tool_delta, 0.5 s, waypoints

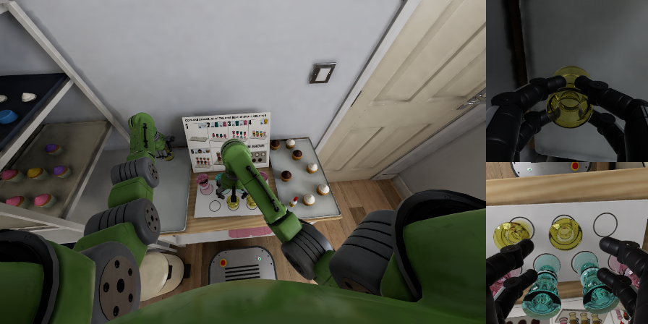R -40 623 257, -7 100 -4, -100 -8 -4, 65, tips 18 -41 146, 18 41 146, -18 40 146, -18 -41 146. L -425 727 540, -1 99 15, 9 15 -98, 7, tips 19 15 145, 18 -9 146, -18 -17 145, -18 24 147. Base. Camera 786, 0 84 55, 100 0 0

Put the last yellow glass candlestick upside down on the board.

R474486472477524524501t500500500i500500500m500500500r500500500 L500503468500500500493t499492498i500519491m500514494r500478493 B500500500
